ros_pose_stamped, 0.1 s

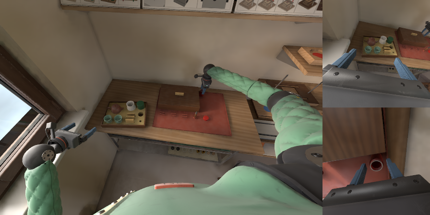R 835 -550 70, -1 0 -100, 96 -29 0, 58. L 532 295 286, 78 -37 -50, -43 -90 0, 110. Base. Head -13 52. Camera 133 -20 867, 59 -14 -79, -22 -97 0
right_pose: {position: {x: 0.8352, y: -0.5501, z: 0.0703}, orientation: {x: -0.803, y: -0.597, z: 0.003, w: 0.001}}
right_gripper: {position: 0.0577}
left_pose: {position: {x: 0.5318, y: 0.2947, z: 0.2865}, orientation: {x: 0.846, y: -0.193, z: 0.485, w: 0.110}}
left_gripper: {position: 0.1100}
base: {forward: 0.0000, left: 0.0000, turn_left: 0.000}
head: {pan: -0.226, tilt: 0.909}

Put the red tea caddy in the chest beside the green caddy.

right_pose: {position: {x: 0.8346, y: -0.5496, z: 0.0570}, orientation: {x: -0.802, y: -0.597, z: 0.003, w: 0.000}}
left_pose: {position: {x: 0.5316, y: 0.2946, z: 0.2867}, orientation: {x: 0.845, y: -0.193, z: 0.486, w: 0.111}}
base: {forward: 0.0001, left: 0.0001, turn_left: 0.000}
head: {pan: -0.224, tilt: 0.908}
